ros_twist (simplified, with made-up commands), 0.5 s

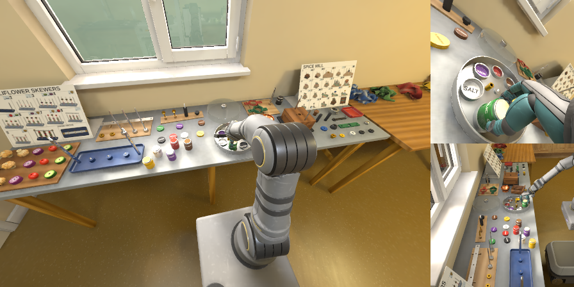R 498 -56 56, 0 0 -100, 87 -50 0, 37, tips 13 10 104, 18 60 105, 4 60 105. Base. Camera 16 143 635, 64 -13 -75, -20 -98 0

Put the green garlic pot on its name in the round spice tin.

twist: {linear: {x: -0.001, y: -0.002, z: -0.002}, angular: {x: 0.00, y: 0.00, z: -0.02}}
gripper: {position: 0.038}
thumb: {thumb_x: -0.003, thumb_y: -0.043, thumb_z: 0.007}
index: {index_x: 0.001, index_y: 0.027, index_z: 0.006}
middle: {middle_x: -0.001, middle_y: 0.017, middle_z: 0.004}
cmd_vel: {linear: {x: 0.000, y: 0.000}, angular: {z: 0.000}}
